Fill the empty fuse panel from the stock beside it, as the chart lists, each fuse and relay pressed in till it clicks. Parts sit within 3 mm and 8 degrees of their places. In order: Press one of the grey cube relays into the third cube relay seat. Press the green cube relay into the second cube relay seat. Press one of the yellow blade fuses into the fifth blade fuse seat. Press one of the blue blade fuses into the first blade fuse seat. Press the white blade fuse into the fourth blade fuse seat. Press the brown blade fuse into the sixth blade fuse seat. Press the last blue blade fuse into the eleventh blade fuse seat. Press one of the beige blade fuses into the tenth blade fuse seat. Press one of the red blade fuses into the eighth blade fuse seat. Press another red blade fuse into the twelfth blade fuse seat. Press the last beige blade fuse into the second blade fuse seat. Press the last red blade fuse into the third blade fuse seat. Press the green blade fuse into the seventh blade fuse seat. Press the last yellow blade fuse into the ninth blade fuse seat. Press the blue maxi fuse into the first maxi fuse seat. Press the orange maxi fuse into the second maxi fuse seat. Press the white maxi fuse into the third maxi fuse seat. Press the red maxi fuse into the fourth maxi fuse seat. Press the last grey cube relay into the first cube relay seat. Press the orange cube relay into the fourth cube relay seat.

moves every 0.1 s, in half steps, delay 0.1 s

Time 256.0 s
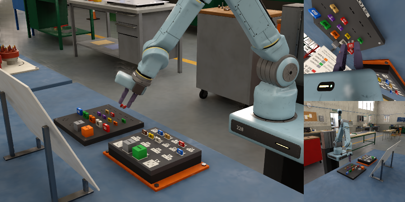C520 R477614552452588498588548494018e555507559

R547494423457540489500
R546496425456540491500
R547496423454542490500
R545498426459540490500
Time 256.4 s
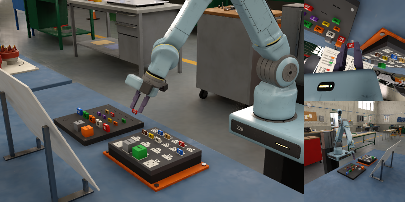C520 R489612533456588481581529449018e559504561

R543502428459538490500
R540504438463534491500
R532506449469528492500
R523508460477520495500e479508522
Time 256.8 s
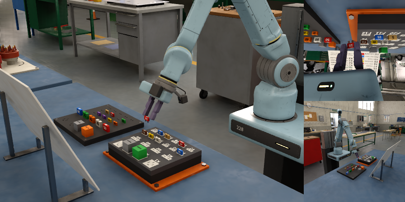C520 R497613521457585470567509427018e558504564

R513510475486512496500e478508519
R508510488494506498500
R503506495
hold
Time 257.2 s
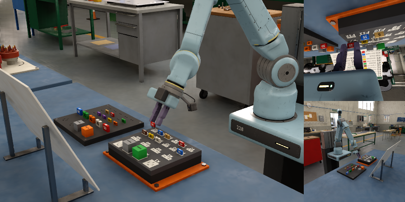C520 R500615516456583466561501421018e555506567

hold
R499504497498498499500
R499506497497498498500
R500508500
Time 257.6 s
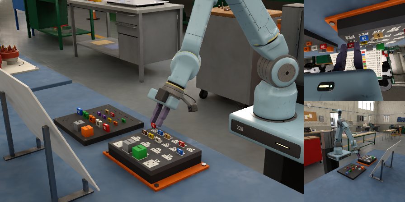C520 R500616516456583465562500421018e553506568

R500508500
R500510500
R500512500
R500512500500500500500
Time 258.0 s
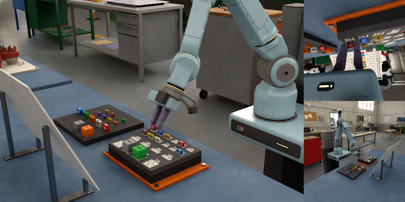C520 R500617516456583465562499421018e552507568

hold
hold
R500512500
R500516500
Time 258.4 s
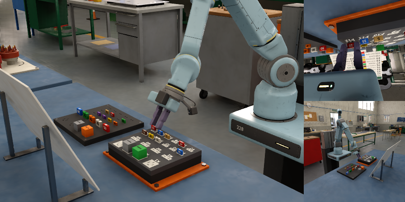C520 R500617516456582465562499421018e551507569

R500518500
R500520500
hold
R500512500
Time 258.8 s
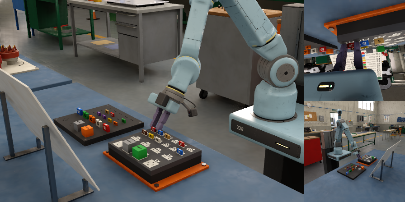C520 R500618516455582465562500421018e550508569

R500506500
R500500500
R500498500
hold
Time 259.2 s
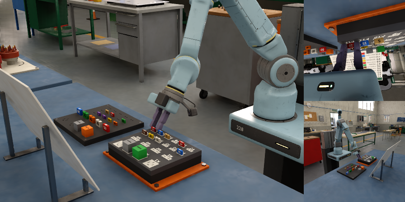C520 R500618516457583465562499421018e551508568

hold
R500498500500500500510
R500498500500500500505
hold
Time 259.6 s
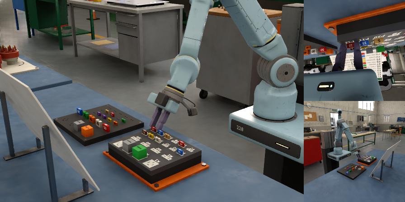C520 R500618515457583465562499421024e551508568

hold
R500494500
R500482500
R500478500
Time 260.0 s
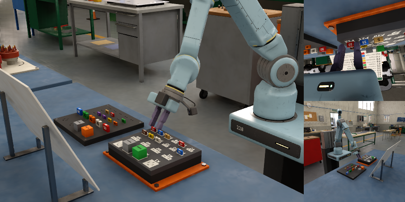C520 R500616515457583465562499421023e553507568

hold
R500498500
hold
hold
R495490508503492499491
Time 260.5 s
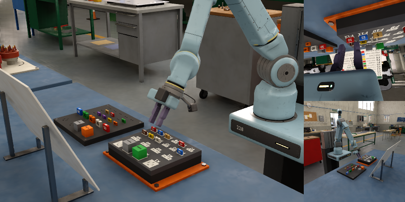C520 R500615516457583465562499421023e554506568

R484482521507484500500
R472482537512474500500
R463488550515464498500
R456494562519456496500
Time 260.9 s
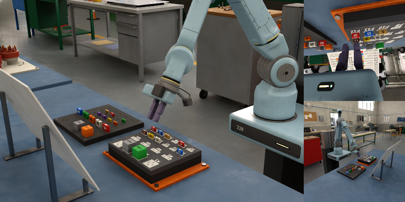C520 R494611523464586464576505435014e555505572

R451496566521450497500
R450500568521448497500
R449504569521448497500
R449506569523448498500
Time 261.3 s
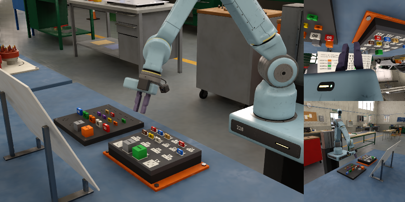C520 R484611537479592467594511469014e548509580

R449506569524448496500e462530519
R450508568522450495500e461532516
R450510568521448497500
R450512568523448498500
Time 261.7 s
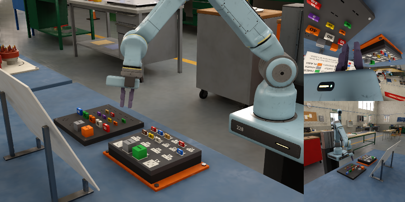C520 R472613552492597478599511510014e539516585

R451514566523450498500
R453516563521452497500
R455520564520454498500
R462520552517462499500
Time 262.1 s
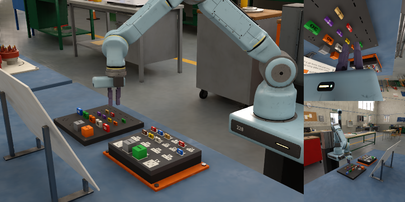C520 R463616564499599490590506543014e530525588

R471520538513470499500
R482518524508480498500
R489518514506488499500
R494510506
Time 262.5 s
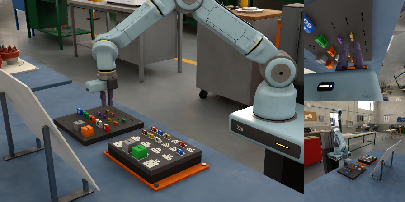C520 R457620572501600498580500560014e526530588

R499506502
hold
hold
hold
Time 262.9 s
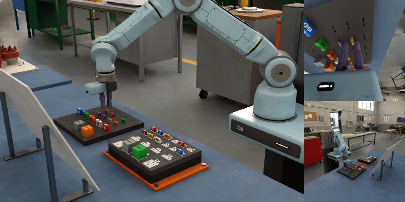C520 R456621572501600499579500561014e526531588

R498506499500498500500
R499514497501498498500
R499520497
R498518499
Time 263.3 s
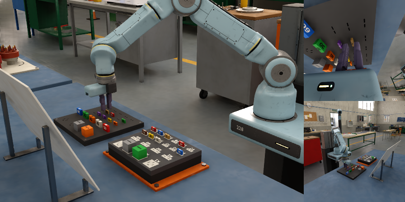C520 R456623572501600499579499562014e525532588

R500516500
R498510499
R498504499
hold
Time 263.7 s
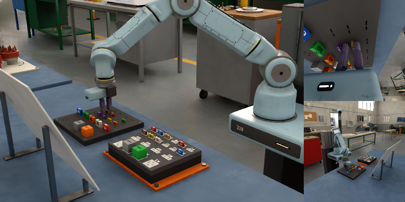C520 R456626572501600499579499562014e524534588

hold
R500500500500500500486
hold
hold
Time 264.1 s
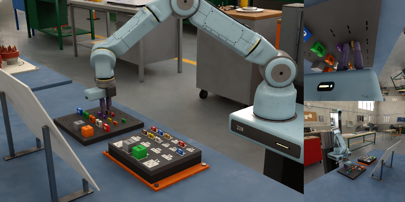C520 R456626572501600499579499562005e524534588

hold
R500498500
R500490500
R501480498
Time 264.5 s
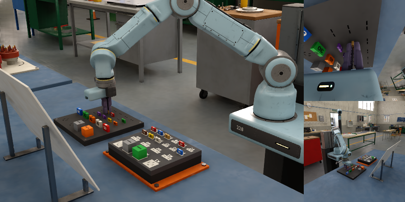C520 R456624572501600499579499562004e524533588

R509466487
R520458468
R537454438
R552458415
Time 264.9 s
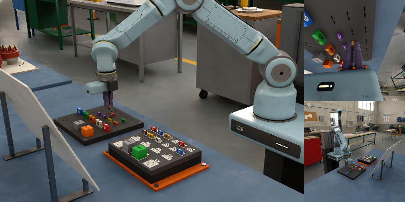C520 R462615562501600499579499561004e529527584

R561464401
R561472401
R562478399500500500500
R562482399
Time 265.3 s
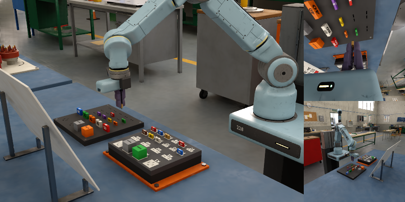C520 R474610543501600500579499562004e537518574

R562486399
R564490396
R563492398
R562496399499500502500
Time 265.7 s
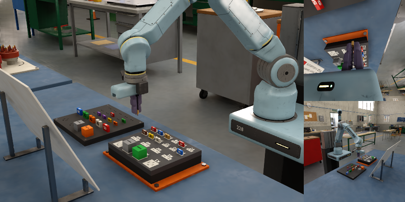C520 R490608519501600500579499562004e544514563

R563500398
R564504396
R561510401
R553516413
